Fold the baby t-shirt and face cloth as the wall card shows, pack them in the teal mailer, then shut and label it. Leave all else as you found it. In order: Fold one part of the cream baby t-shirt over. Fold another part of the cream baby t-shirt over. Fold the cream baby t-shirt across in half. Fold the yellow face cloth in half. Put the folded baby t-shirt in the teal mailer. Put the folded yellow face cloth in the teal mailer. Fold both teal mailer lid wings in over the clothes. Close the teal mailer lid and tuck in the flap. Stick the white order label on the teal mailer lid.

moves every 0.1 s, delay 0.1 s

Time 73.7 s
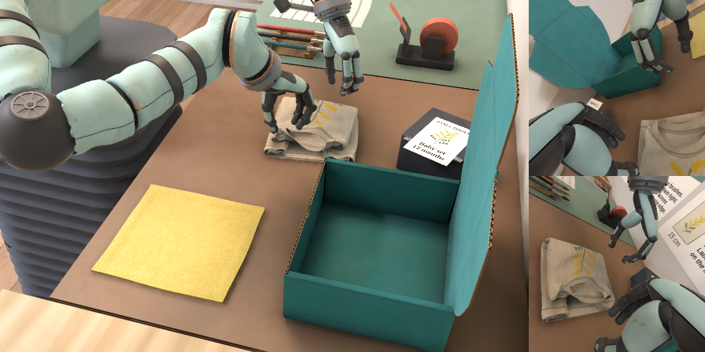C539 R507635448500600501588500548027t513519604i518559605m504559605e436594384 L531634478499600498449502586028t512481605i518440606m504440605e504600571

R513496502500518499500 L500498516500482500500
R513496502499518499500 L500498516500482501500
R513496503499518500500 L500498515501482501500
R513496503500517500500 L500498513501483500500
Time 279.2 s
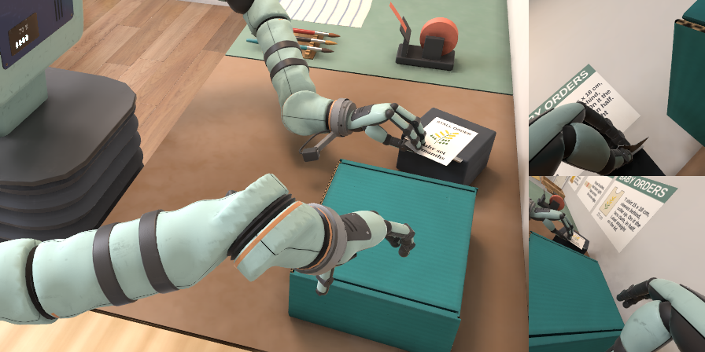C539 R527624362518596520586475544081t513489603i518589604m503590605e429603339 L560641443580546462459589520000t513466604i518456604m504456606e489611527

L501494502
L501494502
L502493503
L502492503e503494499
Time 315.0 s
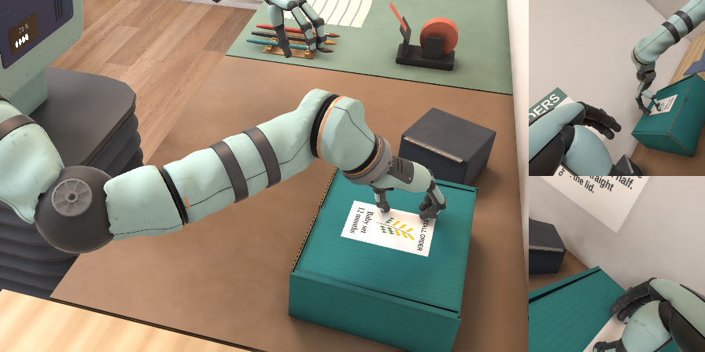C539 R547637401511596524599492486038t512515604i517565606m503566605e451604363 L513611466532587462445550567060t513497605i518425606m503424605e474562568

R492501501t501496501
R492501500t500495501
R493501498
R494501496t499494500
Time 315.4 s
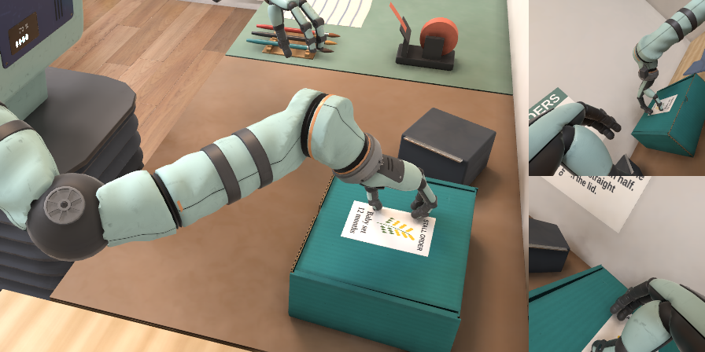C539 R544637401512596524599491486038t514515605i517565606m503566605e450606361 L513611466532587462445550567060t513497605i518425606m503424605e474562568

R495501494
R495501492t497494500 L499499499
R495500490
R495500488t496497500
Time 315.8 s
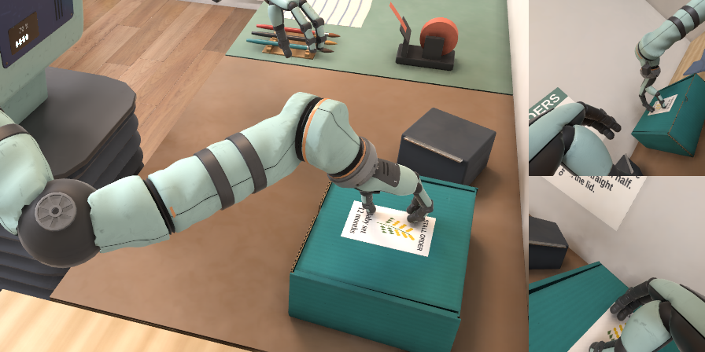C539 R543637399512596524599492486041t515512605i517565606m503566605e448606359 L513611466532587462445550567060t513497605i518425606m503424605e474562568

R495500487t496498500
R495501488t495499500
R495501488t495500499
R495501488
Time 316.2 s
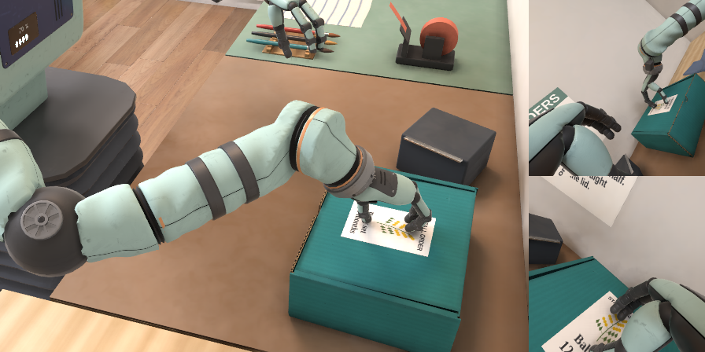C539 R541637394512596524599492486043t514510605i517565606m503566605e446606356 L513611466532587462445550567060t513497605i518425606m503424605e474562568

R496501489t495501499
R496501491t496501500
R496501493
R495501495t497501500
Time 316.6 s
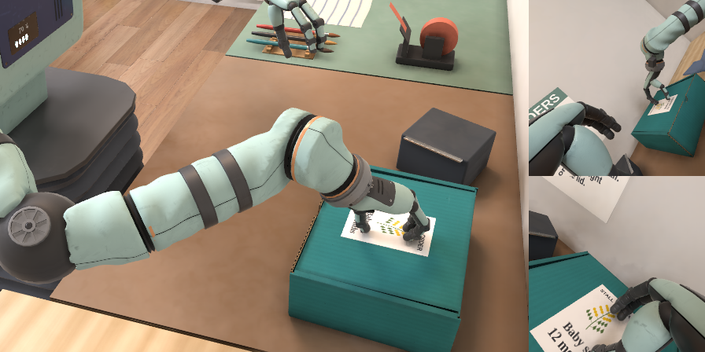C539 R540637390512596524599492486041t513512604i517565606m503566605e444606354 L513611466532587462445550567060t513497605i518425606m503424605e474562568

R494501497
R493501498
R493501499
R495501499
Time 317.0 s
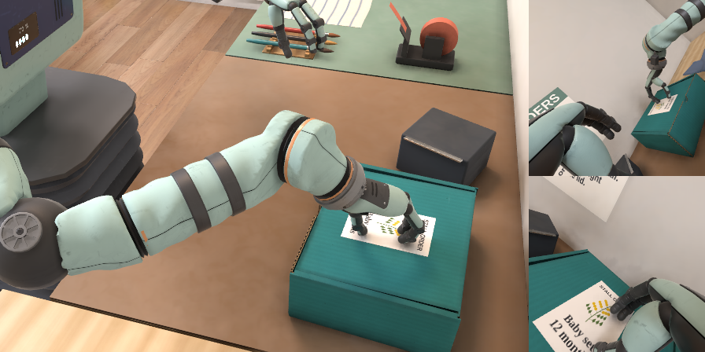C539 R538637390512596524599492486038t512515604i517565606m503566605e442606352 L513611466532587462445550567060t513497605i518425606m503424605e474562568

Rt498496501
hold
Rt498495501
Rt498494501
R497501500
R495501501t498493500
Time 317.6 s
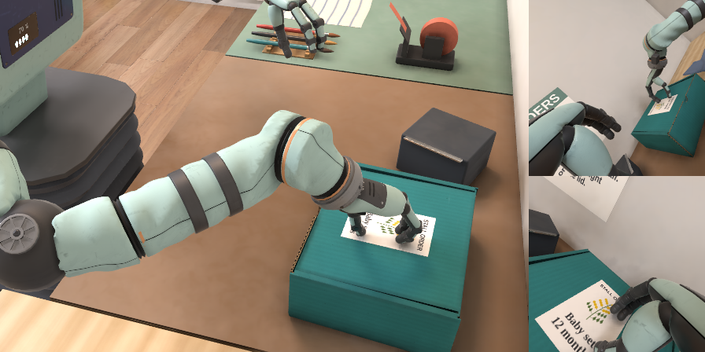C539 R538637389512596524599492486037t512516605i517565606m503566605e442607352 L513611466532587462445550567060t513497605i518425606m503424605e474562568

R493501502t499493500
R493502503t500493500
R495502504t500493500
R496502504
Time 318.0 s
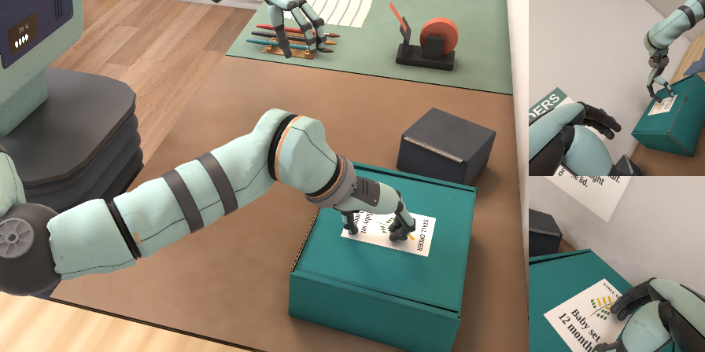C539 R535637390512596524599492486039t511514605i517565606m503566605e441607351 L513611466532587462445550567060t513497605i518425606m503424605e474562568

R498502504t501494500
R499501505
R500501507t503495500
R502501509
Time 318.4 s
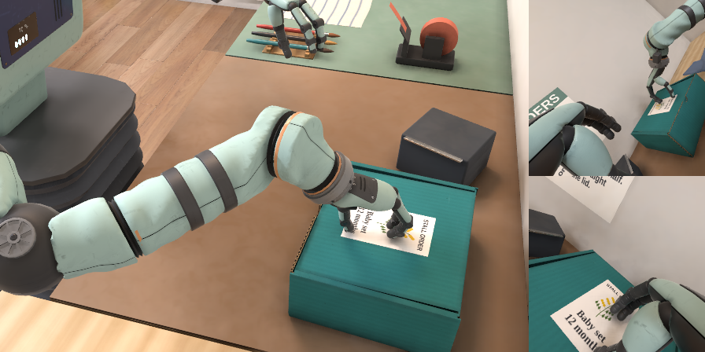C539 R535637392511597524599492486042t510511604i517565606m503566605e441607352 L513611466532587462445550567060t513497605i518425606m503424605e474562568

R503501510
R503501511t503500501
R502501511t503502501
R502501511t503503501
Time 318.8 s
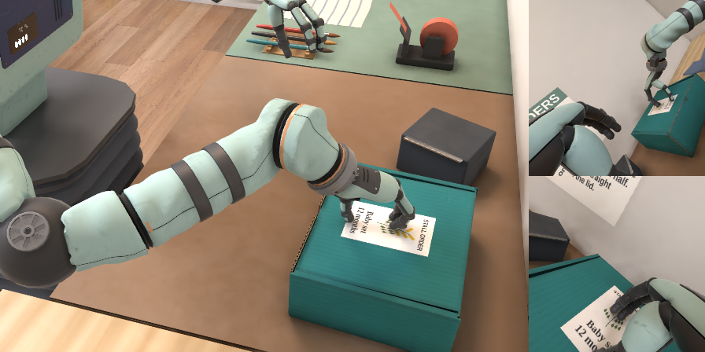C539 R537637396511597524599492486045t511508604i517565606m503566605e443608354 L513611466532587462445550567060t513497605i518425606m503424605e474562568

R503501511t503504500
R504501511t503504500e506499506
R503501510t503505500
R502501509
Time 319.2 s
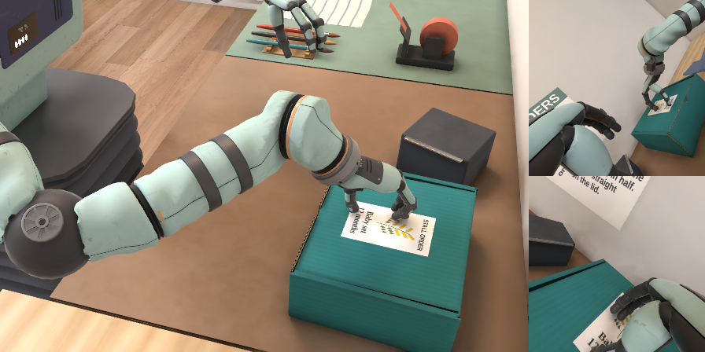C539 R538637401511597524599492486043t513510605i517565606m503566605e446607357 L513611466532587462445550567060t513497605i518425606m503424605e474562568

R502501507t502504500
R501501505
R500501503
hold
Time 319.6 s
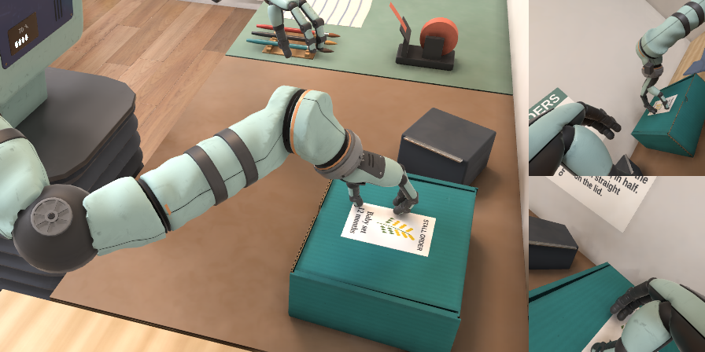C539 R539637404511597524599492486040t514513605i517565606m503566605e447607359 L513611466532587462445550567060t513497605i518425606m503424605e474562568

Rt501502500
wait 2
R498497500t500502500
R497494500
R497489499t499500500
R495486499t499498500
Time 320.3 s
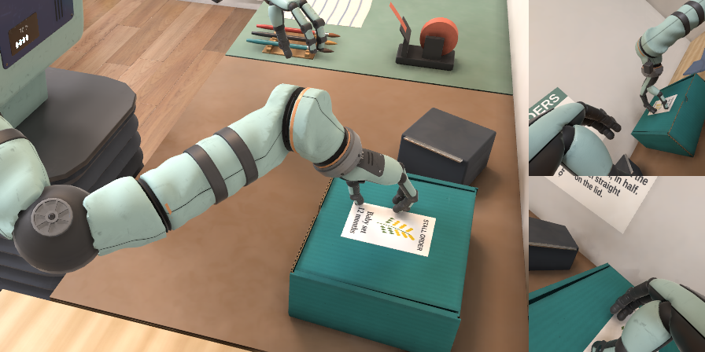C539 R539636404511597524599492486038t514515605i517565606m503566605e447607358 L513611466532587462445550567060t513497605i518425606m503424605e474562568

R494486499
R495487498
R496491499
hold
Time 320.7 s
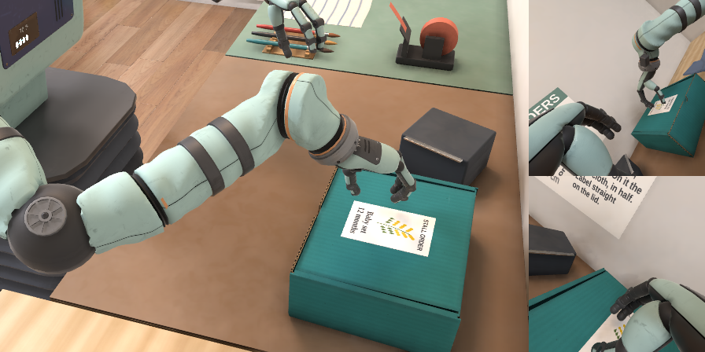C539 R537631403512596524599491486040t513513605i517565606m503566605e447605357 L513611466532587462445550567060t513497605i518425606m503424605e474562568

hold
R497493499t500497500i500503500m500502500 Lt500503500i500497500m500497500
R494488498t500492500i500508500m500508500 Lt500508500i500491500m500491500
R492487497500499499500t500487500i500513500m500513500 Lt500513499i500488499m500486500
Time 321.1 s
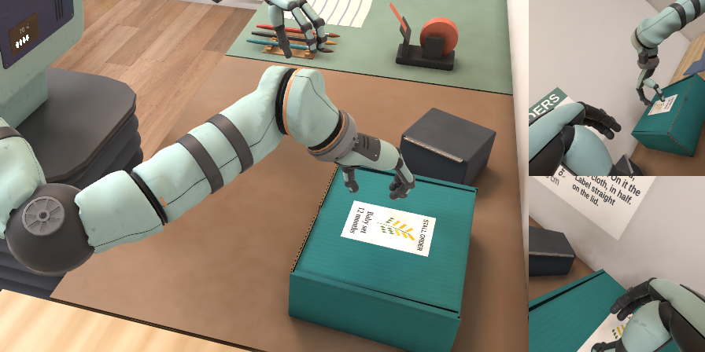C539 R537630403512596524599492486040t513513605i517565606m503566605e447604356 L513611466532587462445550567060t513497605i518424606m503424605e474562568

R490488497t500483500i500516500m500516500 Li500491499
R487488496499499499500t500483498i500514499m500517499 Li500495499
R484488495499498499500t500489498m500511500
R482488493499497498500i500506499
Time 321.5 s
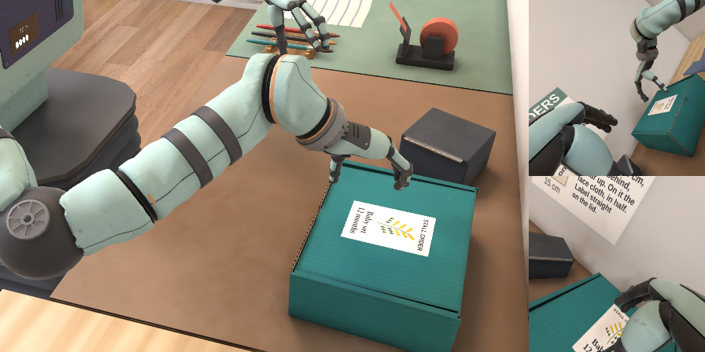C539 R533624402513596523599490487076t513495605i517584606m503584605e444603352 L513611466532587462445550567081t513510604i518411604m503411606e474562568

R480488492498497497500m500502500
R478488492498497497500
R476488492498496497500
R476488491498495497500
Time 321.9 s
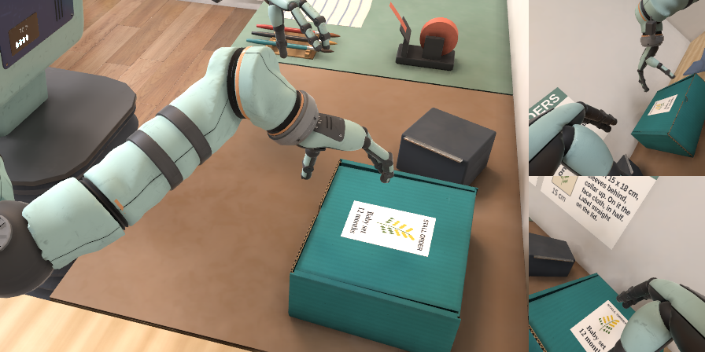C539 R524619398516596521599485491081t513490603i517588605m503590605e438602346 L513611466532587462445550567081t513510603i518411604m503410606e474562568

R475488491498495496500
R474488491497496496500
R474489490497496496500
R474489490497495496500
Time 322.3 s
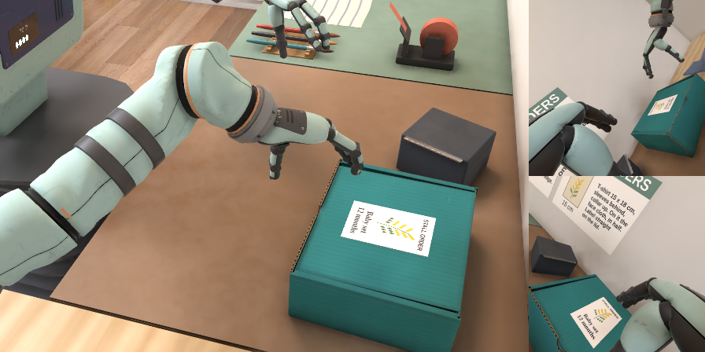C539 R514614394521596519598479499081t513490603i517588605m503590605e429600338 L513611466532587462445550567081t513510603i518411604m503410606e474562568

R474490491497495496500
R475490492498496496500
R477490491498496497500
R478491492498496497500
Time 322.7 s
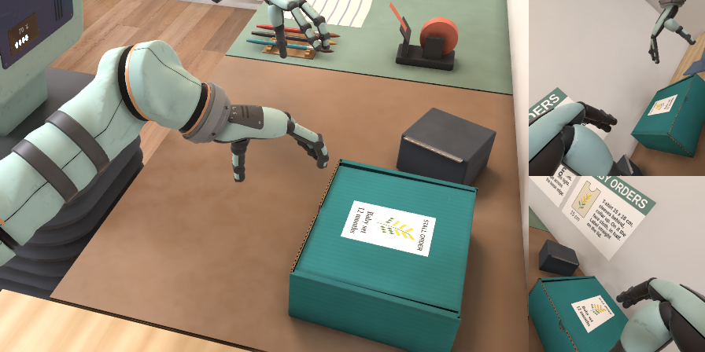C539 R503610390527595516596472506081t513490603i517588605m503590605e417597331 L513611466532587462445550567081t513510603i518411604m503410606e474562568

R479492493498496497500
R482493494498497497500
R484493494498497497500
R487494495
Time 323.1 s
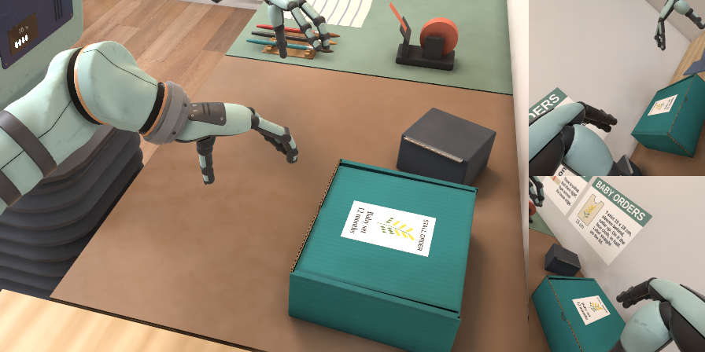C539 R494607386531594515594467512081t513490603i517588605m503590605e407593327 L513611466532587462445550567081t513510603i518411604m503410606e474562568

R490495497499498499500
R494497499
hold
hold
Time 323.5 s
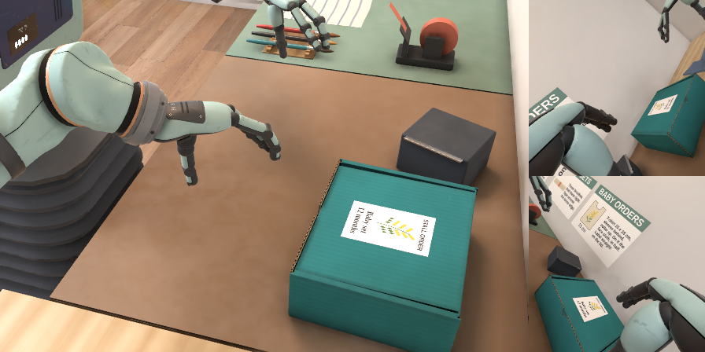C539 R490605384533594514593465516081t513490603i517588605m503590605e401590325 L513611466532587462445550567081t513510603i518411604m503410606e474562568

hold
hold
hold
hold
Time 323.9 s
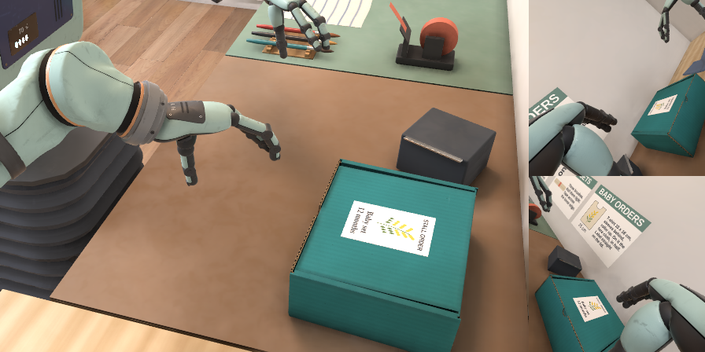C539 R490606384532594514593466516081t513490603i517588605m503590605e401590325 L513611466532587462445550567081t513510603i518411604m503410606e474562568

hold
hold
hold
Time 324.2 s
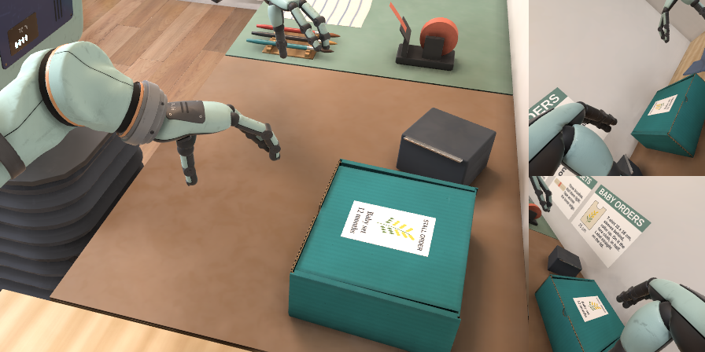C539 R490605384532594514593466516081t513490603i517588605m503590605e401590325 L513611466532587462445550567081t513510603i518411604m503410606e474562568

hold
hold
hold
hold
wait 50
done
